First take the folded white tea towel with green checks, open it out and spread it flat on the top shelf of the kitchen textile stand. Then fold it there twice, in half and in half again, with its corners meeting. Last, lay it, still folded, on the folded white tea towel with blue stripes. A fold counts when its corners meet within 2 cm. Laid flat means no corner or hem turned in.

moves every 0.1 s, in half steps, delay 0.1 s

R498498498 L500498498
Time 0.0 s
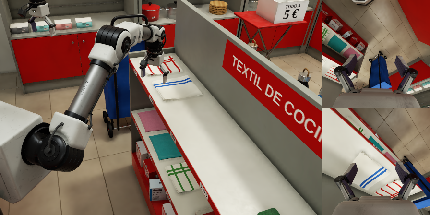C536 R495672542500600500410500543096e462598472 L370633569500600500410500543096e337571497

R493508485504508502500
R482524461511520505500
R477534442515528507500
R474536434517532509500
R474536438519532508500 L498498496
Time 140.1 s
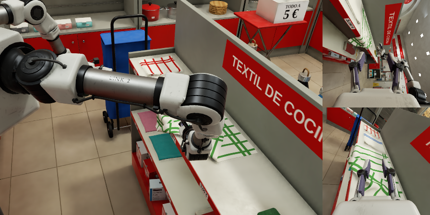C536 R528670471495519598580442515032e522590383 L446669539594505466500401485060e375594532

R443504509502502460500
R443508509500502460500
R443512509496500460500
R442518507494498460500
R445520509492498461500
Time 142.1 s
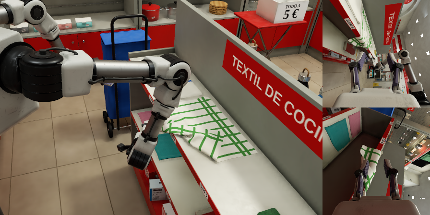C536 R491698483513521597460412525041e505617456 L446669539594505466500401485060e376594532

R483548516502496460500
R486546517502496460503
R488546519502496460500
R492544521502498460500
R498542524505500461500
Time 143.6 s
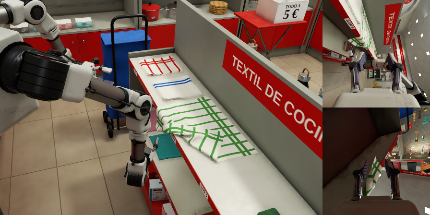C536 R493723499522493597408466519047e479649460 L446669539594505466500401485060e376594532

hold
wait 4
R500500500
hold
hold
hold
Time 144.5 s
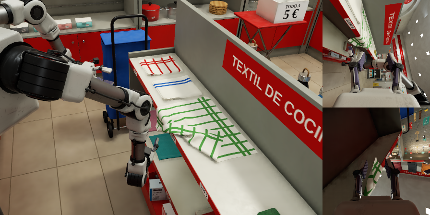C536 R494723499523493597408465519047e479649460 L446669539594505466500401485060e376594532

R509492527498500496497
R519486555
R522482568498500496500
R518482561
R515480551
R510478543
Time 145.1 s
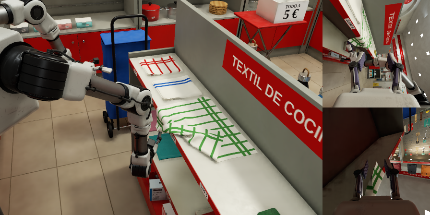C536 R498721510523494597407468519044e479646464 L446669539594505466500401485060e376594532

R504484526
hold
hold
hold
R498498498498500498460
R498498500498500498460
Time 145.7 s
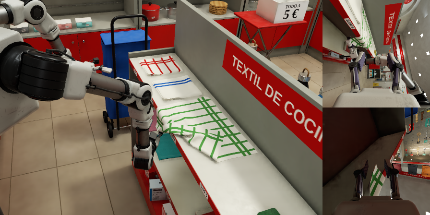C536 R499718516523494597407468520044e480643466 L446669539594505466500401485060e376594532

R498498500500500500460
R498498498500500500472
hold
hold
hold
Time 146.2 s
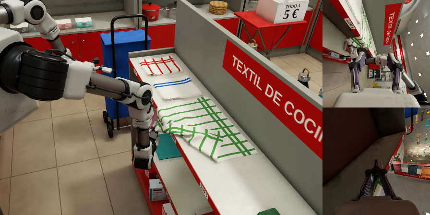C536 R500718516523495597407468520001e480642466 L446669539594505466500401485060e376594532

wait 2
R485488491501498516515
R472478484503496532500
R466470481504496540495
R468470483502496540500
R472470484502496540500
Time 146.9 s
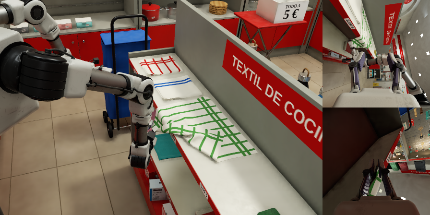C536 R495715513522498598415450518002e481638468 L446669539594505466500401485060e376594532

R476470484502496540500
R483468486502498540500
R487464487502498540500
R491462491502498540500
R495462492502500540500
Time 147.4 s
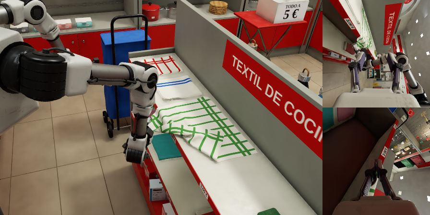C536 R491707510519505598436425517002e484629472 L446669539594505466500401485060e376594532

R497460492502500540500
R499458492500502540500
R499454494500502540500
R501452494500502540500
R501452494500502540500
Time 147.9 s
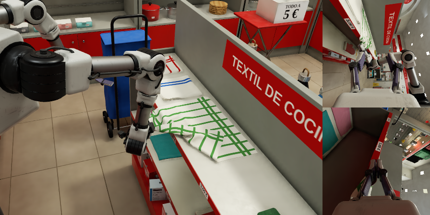C536 R491697508518513598469407518002e492614472 L446669539594505466500401485060e376594532

R499452494500502540500
R499452494500502540500
R499454494499502538500
R504454496497504538500
R506454497497504538500
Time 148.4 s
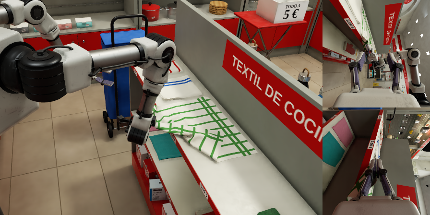C536 R492686507515519597502402519002e499599469 L446669539594505466500401485060e376594532

R512452499498506540500
R518452498500506540500
R524450502499508538500
R528452503499508538500
R533452505499510538500
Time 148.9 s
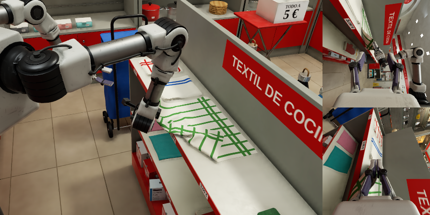C536 R496676507514525596532407519002e505587462 L446669539594505466500401485060e376594532

R535454507499510538500
R537458509499510538500
R537462511499510538500
R539464511499510538500
R539466513497510538500
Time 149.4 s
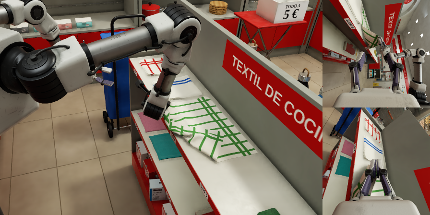C536 R506665510513530595564425515002e512572446 L446669539594505466500401485060e376594532

R541468514497512538500
R542470516497514538500
R546472518499514538500
R546474520499514536500
R548478520499516536500
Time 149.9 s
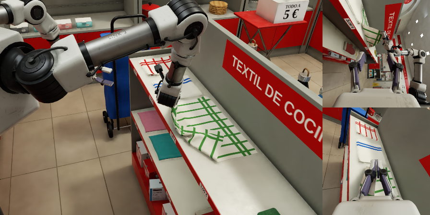C536 R516659513512534593585448509002e514566439 L446669539594505466500401485060e376594532

R548482520499518536500
R550488522499518536500
R548496524497518534500
R551506528495520535500
R551518530495520533500
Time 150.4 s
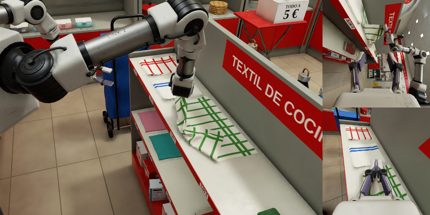C536 R529657519513540591597476496002e514563438 L446669539594505466500401485060e376594532

R553532533495522533500
R554542537495524533500
R554550539493526533500
R547550536495524529500
R528534524498516518500
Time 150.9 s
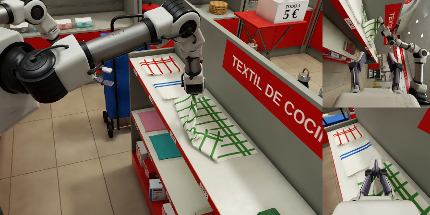C536 R544668529517549586597505477002e510572451 L446669539594505466500401485060e376594532

hold
hold
hold
hold
hold
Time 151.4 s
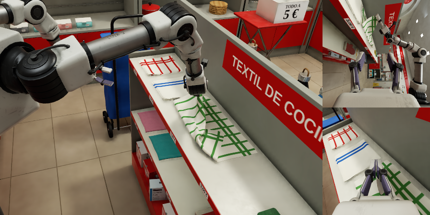C536 R545670530519549585596508474002e509574453 L446669539594505466500401485060e376594532

hold
hold
R496498498
R496498498500502500500
hold
hold
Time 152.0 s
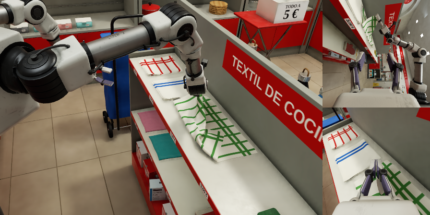C536 R545670530519549585596508474002e509574453 L446669539594505466500401485060e376594532

hold
hold
R513518513499508510500
R529538528500516520500
R535554537498522524500
R535552535500522522500
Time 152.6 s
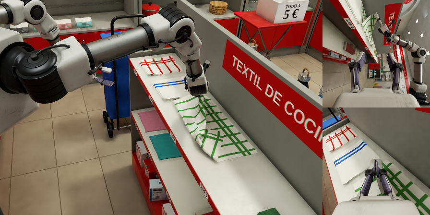C536 R548674533519551584594515469002e508579457 L445669539594505466500401485060e376594532

R529548530500522520500
R524542524502520518500
R522542522499520516500
R520540520499518514500
R511526513501514510500
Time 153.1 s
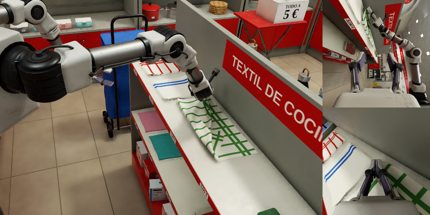C536 R557687541524556580583531453002e503599464 L446669539594505466500401485060e376594532

R502510504
hold
hold
hold
hold
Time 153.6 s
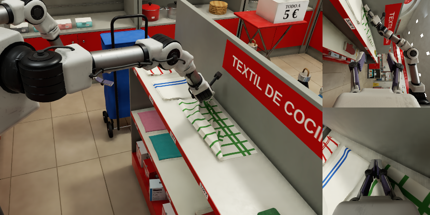C536 R558690543526556579580534450002e502601465 L446669539594505466500401485060e376594532

hold
R494494497
hold
hold
R496496496
hold
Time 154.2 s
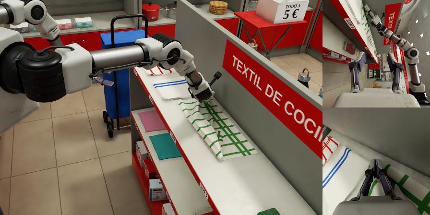C536 R558689542526556579580534450002e502601465 L446669539594505466500401485060e376594532

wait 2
R496494498500500500514
R496490498500500500519
R496482498
R496474498
R496460496500500500503
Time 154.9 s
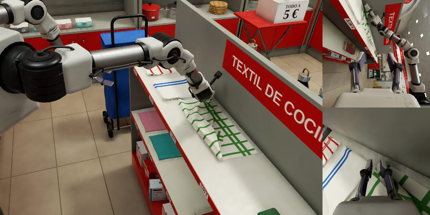C536 R558688542526556579580534450021e502599465 L446669539594505466500401485060e376594532

R497450488500498498505
R499446462495490494500
R500452432493482491500
R501460403489476487500
R500468388489474485504
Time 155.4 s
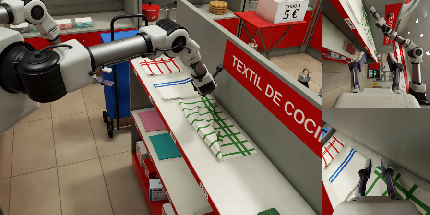C536 R559677534523557579584529455026e509583456 L446669539594505466500401486060e376594532

R501476379489472485500
R501484379489472485500
R505492379489472485500
R507498379489472485500
R509506379489474487500
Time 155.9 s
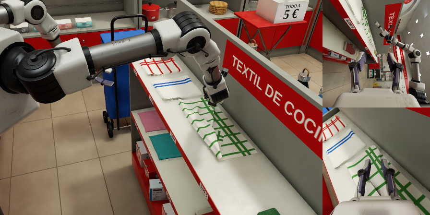C536 R560673509514562578595515471030e518575435 L446669539594505466500401485060e375594532

R511510379491476487503
R513512378491476487500
R512512384491478487500
R507508421493486491500
hold
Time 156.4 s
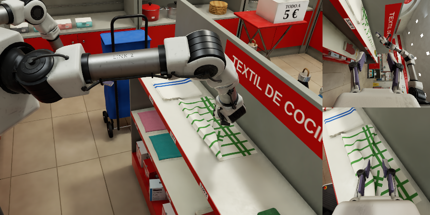C536 R563675480506566575599502490033e523577406 L446669539594505466500401485060e375594532

hold
hold
hold
hold
hold
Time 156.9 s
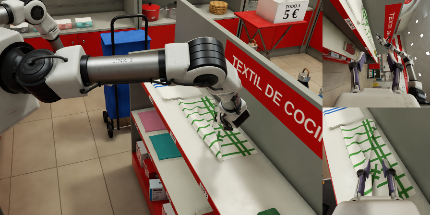C536 R564676477506567574600500492033e524578402 L446669540594505466500401486060e375594532

R499494494
hold
hold
hold
R498496496
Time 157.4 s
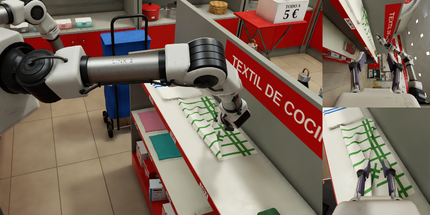C536 R564676476506567574600500492033e524578402 L446669539594505466500401485060e375594532

hold
R496496496496506502500
R494494499490518505500
R492494501487528507500
R492494501487532509500
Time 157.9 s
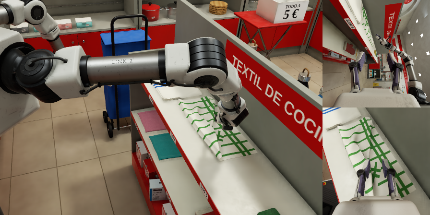C536 R564676476509570571599502485033e523577401 L446669539594505466500401485060e375594532

R494496501487534509500
R494498501485534509500
R494500501485530509497
R496498500489526507500
R498498500490524503500
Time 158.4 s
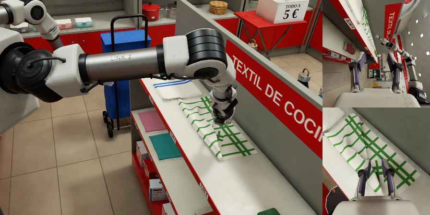C536 R563677477522579557590506457030e523572404 L446669539594505466500401485060e375594532

R494500501488524505500
R492502501487528507500
R494502501487532507500
R496504502486534505500
R494508503486534503500
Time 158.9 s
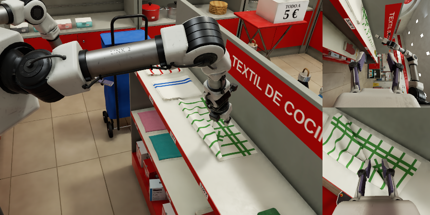C536 R563677477529585544578506438030e522569410 L446669539594505466500401485060e375594532

R494512503488536503500
R496520502490536503500
R498532502492534503500
R498542502492528503500
R498544504494524503500
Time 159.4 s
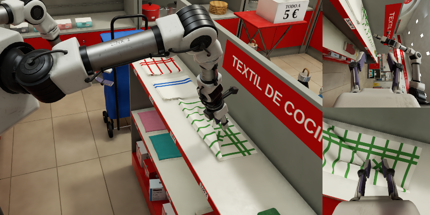C536 R563684478537590525555501417030e518569429 L446669539594505466500401485060e375594532

R498534502496516500500
R496516500
R496502498500502498500
hold
hold
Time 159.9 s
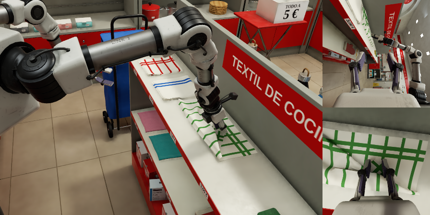C536 R563689479538590521549500413030e517572435 L446669539594505466500401485060e375594532

hold
hold
R496500496
R496502496
hold
R496502498500500500500
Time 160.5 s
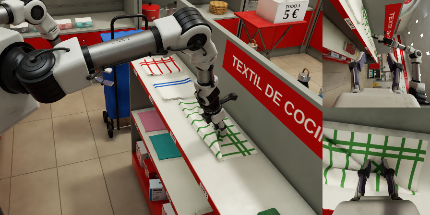C536 R563690479538590521549500413030e517572436 L446669539594505466500401485060e375594532

hold
R494502499
hold
R496502498
R496502498
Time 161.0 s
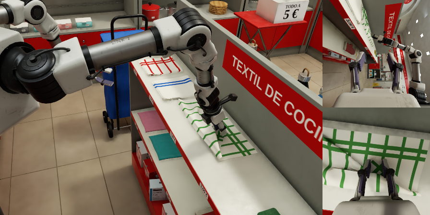C536 R563690479538590521549500413030e517572436 L446669539594505466500401485060e375594532

R496502496
R496502496
R496502496
R496502498
R496502498
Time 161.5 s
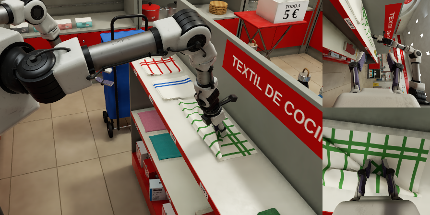C536 R563691479538590521549500413030e517573437 L446669539594505466500401485060e375594532

R496502498500500500497
R496502498500500500496
R496498498500500500509
hold
hold
